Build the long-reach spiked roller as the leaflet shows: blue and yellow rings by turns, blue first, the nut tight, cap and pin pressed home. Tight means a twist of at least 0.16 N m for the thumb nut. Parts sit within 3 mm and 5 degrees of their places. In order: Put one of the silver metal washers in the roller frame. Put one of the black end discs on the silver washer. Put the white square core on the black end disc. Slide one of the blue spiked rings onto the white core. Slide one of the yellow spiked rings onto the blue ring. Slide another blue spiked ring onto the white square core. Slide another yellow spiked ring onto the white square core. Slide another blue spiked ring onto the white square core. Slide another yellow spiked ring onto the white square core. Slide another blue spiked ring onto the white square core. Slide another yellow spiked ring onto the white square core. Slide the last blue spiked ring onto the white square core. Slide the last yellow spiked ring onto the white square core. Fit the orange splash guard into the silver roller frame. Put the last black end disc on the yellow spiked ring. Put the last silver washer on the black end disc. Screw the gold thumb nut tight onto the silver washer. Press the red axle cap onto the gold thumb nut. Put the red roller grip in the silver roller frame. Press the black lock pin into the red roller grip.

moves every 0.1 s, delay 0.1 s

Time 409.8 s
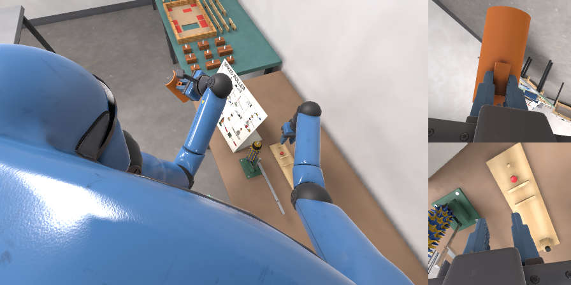C564 R584698349500600500600500509032e566630273 L465639381437556554456532416017e470649290

R515516505501487500500
R511515504501488500500
R508512503500491500500
R506508503500494500495
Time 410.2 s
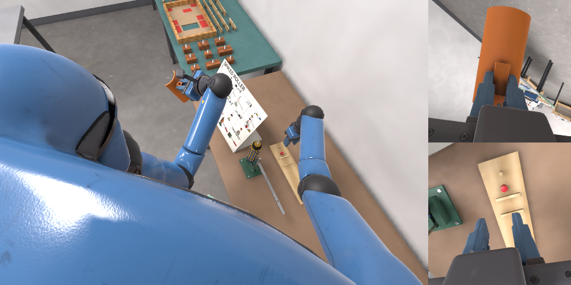C564 R590705351500600500596501528035e569625278 L465639381437556554456532416017e469649290

R503504502
R500501500500499499500
R499499500500499499505
R499499500500500500500
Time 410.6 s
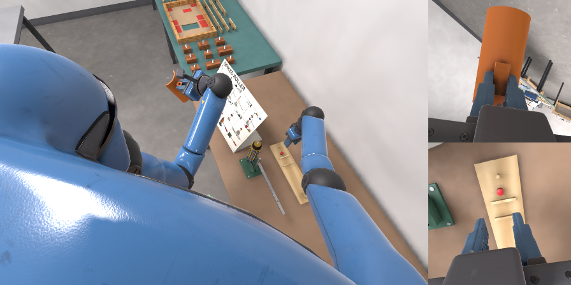C564 R591707352500600500595500533030e570624279 L465639381437556554456532416017e469649290

R500499500
hold
hold
hold
R500504499e500505499 L500503500e500504500
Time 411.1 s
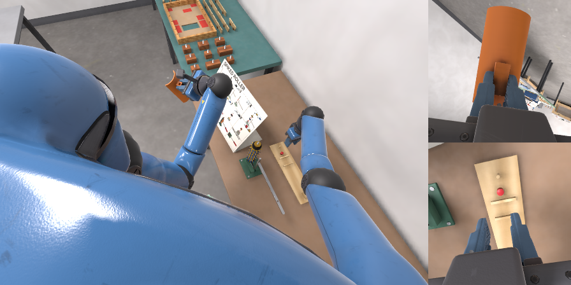C564 R591707352500600500595500532030e570624279 L465639381437556554456532416017e469649290

R500511499e500512499 L500510500e500511500
R500517500e500518499 L500517499e500518500
R500522501e500520501 L500523500e499521499
R500527501e501518503 L500527500e498522497
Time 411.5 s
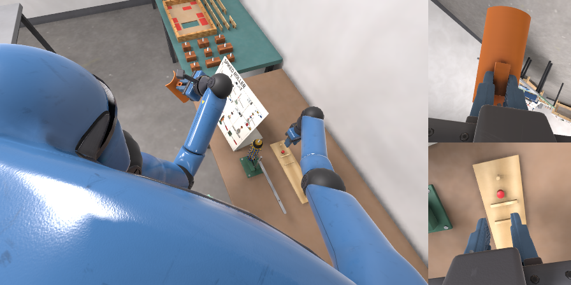C564 R591707352500600500595500532030e570623279 L465639381437556554456532416017e469649290

R500524500e501519501 L500524500e499521498
R500521500e500520500 L500521500e500520500
R500520499e500522499 L500519499e500520501
R500519499e500522499 L500519499e500521500
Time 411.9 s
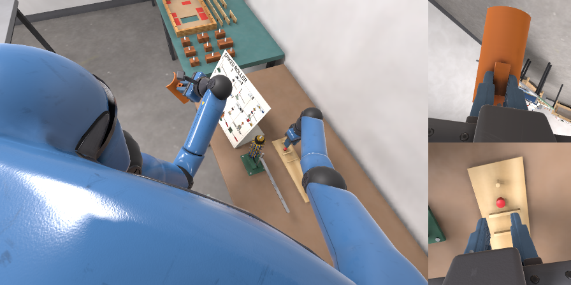C564 R591708352500600500595500532030e570623280 L465640381437556554456532416017e469649290

R500520500e500521499 L500520500e500520500
R500520500e500521499 L500520500e500520500
R500519500e500521499 L500518500e500520501
R500515500e499523497 L500514500e501519503
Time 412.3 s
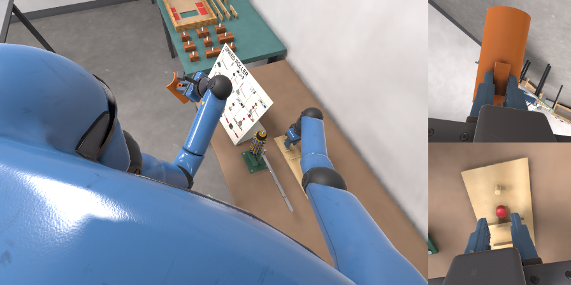C564 R591708352500600500595500532030e570623279 L465640381437556554456532416017e469649290

R500508500e499518497 L500508500e501513503
hold
hold
L499500499
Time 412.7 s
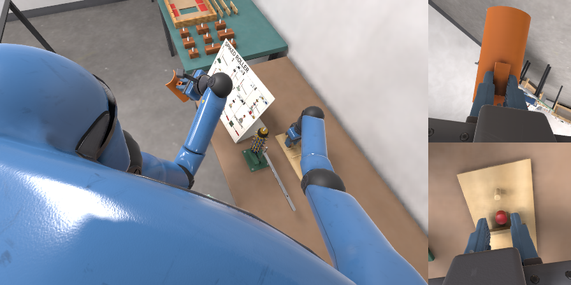C564 R591706352500600500595500532030e570624279 L465638381437556554456532416017e470649291

hold
hold
R501503502501500500503
R501506502501500500497
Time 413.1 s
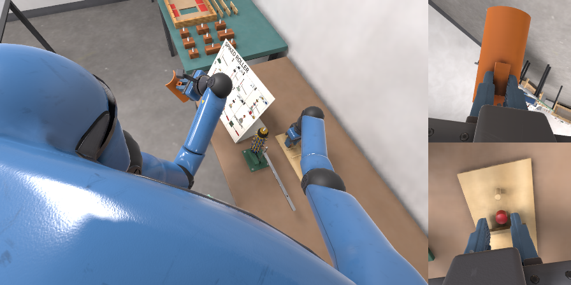C564 R592707352500600500595500532030e570623279 L465639381437556554456532416017e470649291

R501507501
R500506500
R500503499500500500506
hold
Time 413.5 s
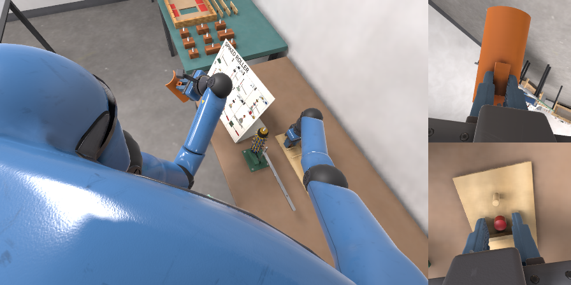C564 R592710352500600500595500532027e571621281 L465639381437556554456532416017e470649291

R500500500500500500491
hold
R500500500500500500492
hold
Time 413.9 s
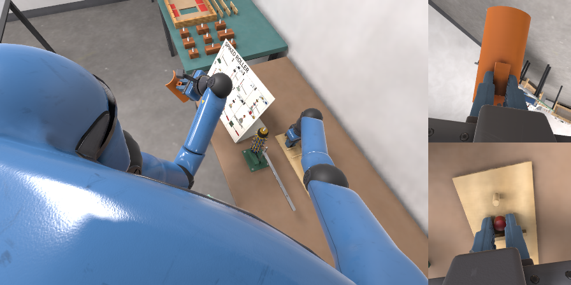C564 R592710353500600500595500532015e571621281 L465639381437556554456532416017e470649291

hold
hold
R500498500500500500493 L500498499
R500493500e500492500 L500493499e500493500
R500486500e500483501 L500485500e500485500
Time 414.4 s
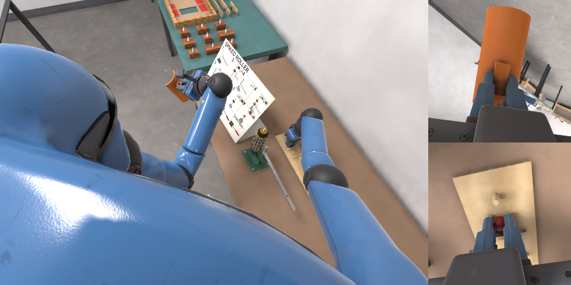C564 R592710352500600500595500532015e571621281 L465638381437556554456532416017e470649291

R500479500e500481499 L500479500e500480501
R499474499e499485496 L500475499e501479502
R499475499e499484497 L500475499e501479502
R500479499e500480500 L500479500e500480501
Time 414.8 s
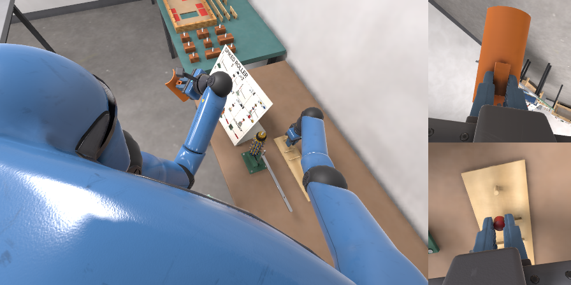C564 R592708353500600500595500532015e570622280 L465637381437556554456532416017e470649292

R500481499e500479501 L500481500e500480499
R500480500e500479500 L500480500e500480499
R500480500e500480500 L500479500e500480500
R500480499e500480500 L500480499e500480500
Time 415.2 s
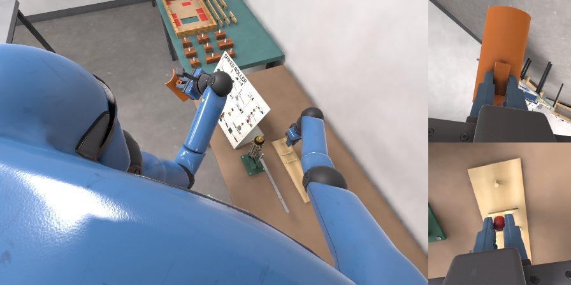C564 R592708353500600500595500532015e570622280 L465637381437556554456532416017e470649291

R500480499e500479500 L500480499e500480499
R500481499e500478501 L500481499e499480499
R500485500e501474504 L500486500e498481497
R500493500 L500493500
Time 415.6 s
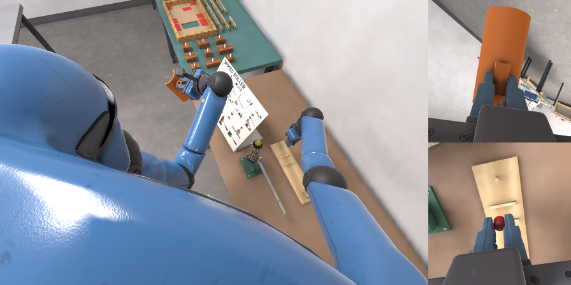C564 R592709352500600500595500532015e571621281 L465638381437556554456532416017e470649291

hold
R500500500
hold
hold
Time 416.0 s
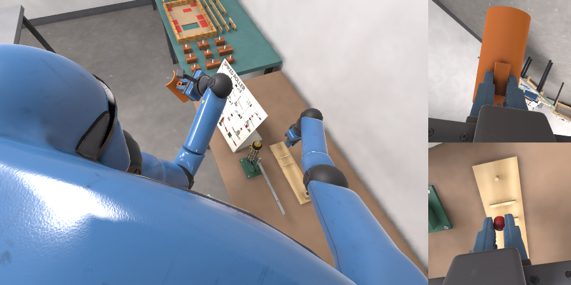C564 R592710352500600500595500532015e571621281 L465638381437556554456532416017e470649291

R494491498
R487481496
R481474494 L499499499
R478469493
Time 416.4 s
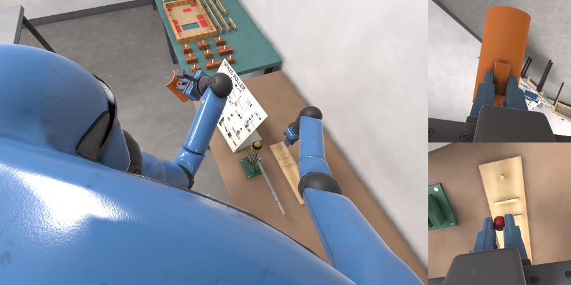C564 R587703351500600501595500532015e567628275 L465638381437556554456532416017e470649291

R476467492
R475468492
R474471493
R472473493
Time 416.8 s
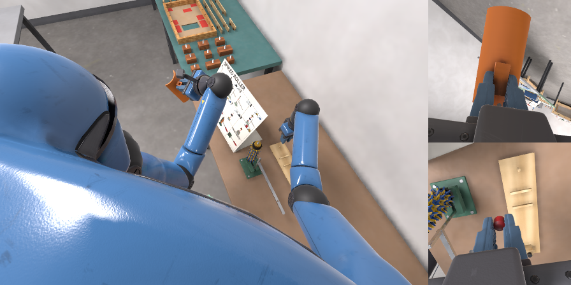C564 R576689348500600501595499532015e561634269 L465638381437556554456532416017e470649291

R468478493
R465482493
R463485493
R463488493
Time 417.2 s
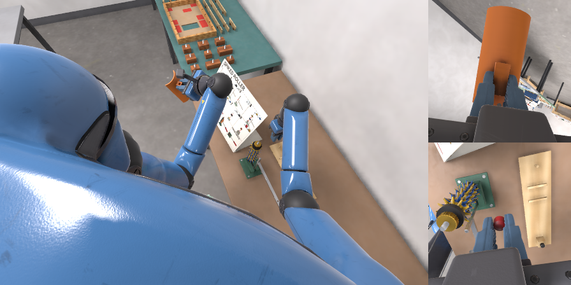C564 R561680345500600501595500532015e555636266 L465638381437556554456532416017e470649291

R466493493
R471498492
R478502492
R486503494
